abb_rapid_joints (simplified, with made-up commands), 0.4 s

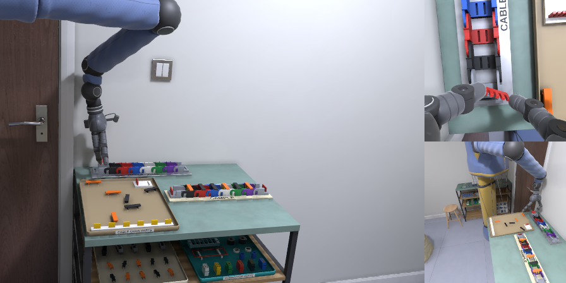R joints 90 24 -122 107 -66 -19 -51, 690 -123 88, 15 -13 -98, -73 -68 -2, 79, tips 0 -23 175, 15 127 155, -15 29 180. Torso joints 902. Base. Camera -618 -1372 717, 83 48 -29, 52 -85 10
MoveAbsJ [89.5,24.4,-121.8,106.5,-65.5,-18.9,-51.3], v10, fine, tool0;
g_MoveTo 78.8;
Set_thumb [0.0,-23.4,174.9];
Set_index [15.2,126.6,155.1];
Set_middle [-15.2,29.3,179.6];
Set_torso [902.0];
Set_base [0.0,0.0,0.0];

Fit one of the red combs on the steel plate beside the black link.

MoveAbsJ [89.7,23.4,-124.5,108.2,-58.7,-22.9,-72.9], v80, fine, tool0;
g_MoveTo 64.3;
Set_thumb [0.0,-13.3,171.2];
Set_index [15.2,126.5,155.2];
Set_middle [-15.2,14.2,175.7];
Set_torso [903.2];
